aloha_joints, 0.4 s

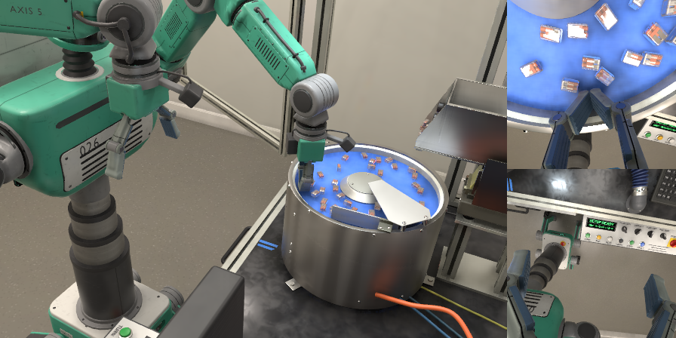R joints 170 17 29 93 -20 -86 29, 414 -233 237, 0 0 -100, 0 -100 0, 116. L joints 145 -12 12 85 4 -58 48, 544 122 13, 0 0 -100, 55 -84 0, 0. Torso joints 218. Base. Camera 859 -728 651, -38 74 -56, 88 48 4
[2.535, -0.218, 0.207, 1.480, 0.069, -1.020, 0.836, 0.00, 2.968, 0.304, 0.503, 1.630, -0.350, -1.504, 0.498, 1.00, 0.218, 0.000, 0.000, 0.000]

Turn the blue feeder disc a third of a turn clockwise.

[2.528, -0.219, 0.206, 1.488, 0.070, -1.005, 0.835, 0.00, 2.967, 0.304, 0.503, 1.629, -0.350, -1.504, 0.498, 1.00, 0.218, 0.000, 0.000, 0.000]
